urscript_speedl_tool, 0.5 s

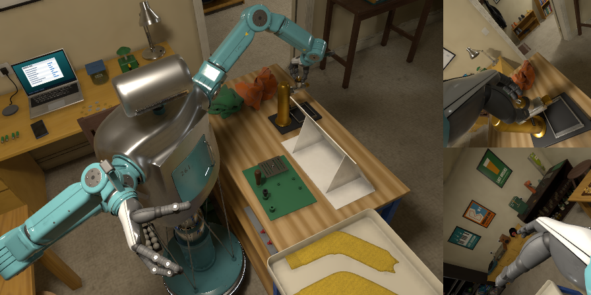R -145 582 317, 99 0 -16, -15 29 -94, 96, tips 15 -12 123, 21 106 124, 4 106 125. L 240 971 1286, 0 100 0, 53 0 -85, 33, tips 15 -22 124, 24 -71 125, 7 -71 125. Base. Camera 1223, -8 73 68, 99 11 0

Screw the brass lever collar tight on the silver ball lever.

speedl(in_tool([0.000, 0.000, 0.000, 0.00, 0.00, 0.00]), a=5) # right
rq_move(0) # right
set_thumb([0.000, 0.000, 0.000]) # right
set_index([0.000, 0.000, 0.000]) # right
set_middle([0.000, 0.000, 0.000]) # right
speedl(in_tool([0.001, -0.002, 0.000, 0.01, -0.01, -2.19]), a=5) # left
rq_move(168) # left
set_thumb([0.000, 0.000, 0.000]) # left
set_index([0.000, 0.000, 0.000]) # left
set_middle([0.000, 0.000, 0.000]) # left
set_base([0.000, 0.000, 0.000])
